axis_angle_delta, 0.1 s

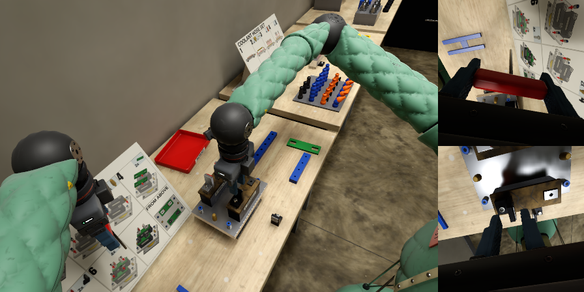R 601 78 202, 0 0 -100, -1 -100 0, 28. L 755 348 280, 0 0 -100, 91 -42 0, 83. Base. Camera 376 408 738, 45 -56 -70, -83 -54 -11

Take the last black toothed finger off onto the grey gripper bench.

right position: 0.0 0.0 -0.4; rotation: -0.01 -0.98 -0.18 0.1
left position: 0.0 0.0 0.0; rotation: -0.92 0.38 0.08 0.1; gripper: 6.0
base: 0.0 0.0 0.0
